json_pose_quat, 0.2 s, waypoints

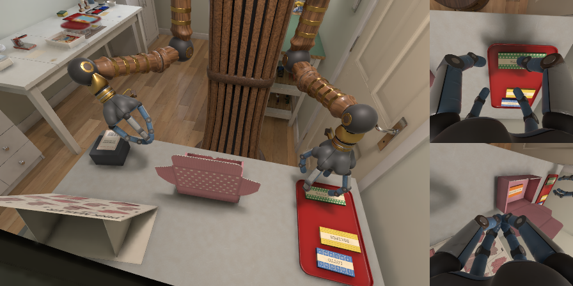R 496 -276 189, 13 62 -77, 61 56 55, 0, tips 0 -9 180, 8 1 179, -2 9 180, -10 -1 179. L 481 360 105, 9 0 -100, -72 69 -7, 96, tips 0 58 179, 58 0 179, 0 -58 179, -58 0 179. Base. Camera 948 48 751, -65 -11 -75, -20 98 3
{"right": {"position": [0.496, -0.276, 0.189], "rotation": [0.050, -0.329, -0.883, -0.332], "gripper": 0.000, "thumb": [0.000, -0.009, 0.180], "index": [0.008, 0.001, 0.179], "middle": [-0.002, 0.009, 0.180], "ring": [-0.010, -0.001, 0.179]}, "left": {"position": [0.481, 0.360, 0.105], "rotation": [0.040, -0.394, 0.918, -0.019], "gripper": 0.096, "thumb": [0.000, 0.058, 0.179], "index": [0.058, 0.000, 0.179], "middle": [0.000, -0.058, 0.179], "ring": [-0.058, 0.000, 0.179]}, "base": [0.000, 0.000, 0.000]}

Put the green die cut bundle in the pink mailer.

{"right": {"rotation": [0.049, -0.329, -0.883, -0.332], "thumb": [0.000, 0.024, 0.156], "index": [-0.035, 0.000, 0.144], "middle": [0.000, -0.035, 0.144], "ring": [0.030, 0.000, 0.145]}, "left": {"position": [0.481, 0.403, 0.082], "rotation": [0.018, -0.391, 0.920, -0.006]}}
